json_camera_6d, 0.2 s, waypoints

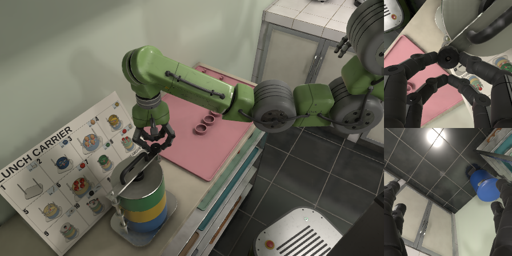R 689 -322 1227, 0 70 72, -99 8 -8, 126, tips 18 -74 147, 18 74 147, -18 74 147, -18 -74 147. L -104 40 817, 0 70 72, -98 14 -13, 23, tips 19 19 146, 18 -20 146, -18 -5 146, -18 6 146. Base. Camera 859, 0 -69 -72
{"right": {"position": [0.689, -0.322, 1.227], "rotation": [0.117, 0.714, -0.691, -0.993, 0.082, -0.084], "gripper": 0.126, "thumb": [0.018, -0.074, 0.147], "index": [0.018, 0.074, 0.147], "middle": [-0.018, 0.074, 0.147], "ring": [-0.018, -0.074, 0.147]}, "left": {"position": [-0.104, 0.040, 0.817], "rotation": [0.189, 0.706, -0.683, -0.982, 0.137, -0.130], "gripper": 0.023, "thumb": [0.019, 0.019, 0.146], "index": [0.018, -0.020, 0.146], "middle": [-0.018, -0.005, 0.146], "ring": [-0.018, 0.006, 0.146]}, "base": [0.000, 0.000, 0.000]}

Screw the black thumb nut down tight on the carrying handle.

{"right": {"position": [0.689, -0.322, 1.227], "rotation": [0.117, 0.713, -0.691, -0.993, 0.081, -0.085], "gripper": 0.126, "thumb": [0.018, -0.074, 0.147], "index": [0.018, 0.074, 0.147], "middle": [-0.018, 0.074, 0.147], "ring": [-0.018, -0.074, 0.147]}, "left": {"position": [-0.104, 0.039, 0.817], "rotation": [0.181, 0.707, -0.683, -0.984, 0.125, -0.130], "gripper": 0.007, "thumb": [0.019, -0.006, 0.134], "index": [0.018, 0.014, 0.129], "middle": [-0.018, 0.027, 0.124], "ring": [-0.018, -0.027, 0.124]}, "base": [0.000, 0.000, 0.000]}
